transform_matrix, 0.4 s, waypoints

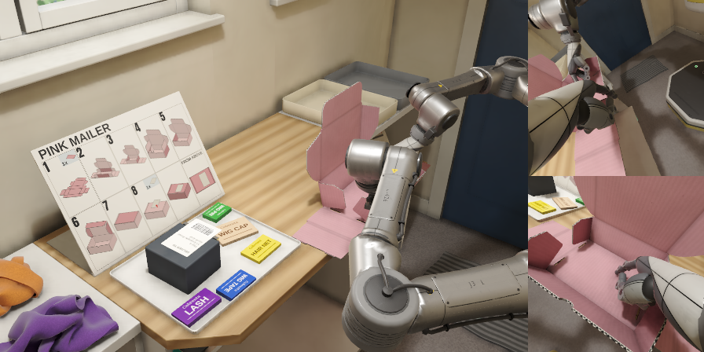R 540 -85 821, -21 29 -93, 98 11 -19, 0, tips 27 86 102, 31 119 131, 5 43 70, -11 41 63. L 493 145 860, 0 10 -99, -4 99 10, 0, tips 27 -85 102, 32 -119 132, 5 -43 69, -11 -40 63. Base. Camera 169 1100 1591, 48 -71 -52, -83 -56 0
right matrix: -0.052 0.975 -0.214 0.540 0.951 0.113 0.287 -0.085 0.304 -0.189 -0.934 0.821; gripper: 0.000; thumb: 0.027 0.086 0.102; index: 0.031 0.119 0.131; middle: 0.005 0.043 0.070; ring: -0.011 0.041 0.063
left matrix: -0.999 -0.039 0.001 0.493 -0.039 0.994 0.104 0.145 -0.005 0.104 -0.995 0.860; gripper: 0.000; thumb: 0.027 -0.085 0.102; index: 0.032 -0.119 0.132; middle: 0.005 -0.043 0.069; ring: -0.011 -0.040 0.063
base: 0.000 0.000 0.000

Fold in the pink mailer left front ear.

right matrix: -0.038 0.965 -0.259 0.537 0.956 0.110 0.270 -0.085 0.289 -0.237 -0.927 0.812; thumb: 0.028 0.085 0.102; index: 0.026 0.107 0.134; middle: 0.006 0.043 0.070
left matrix: -0.999 -0.040 -0.003 0.512 -0.040 0.994 0.104 0.149 -0.001 0.104 -0.995 0.861; index: 0.031 -0.119 0.131; middle: 0.006 -0.043 0.069; ring: -0.010 -0.040 0.064
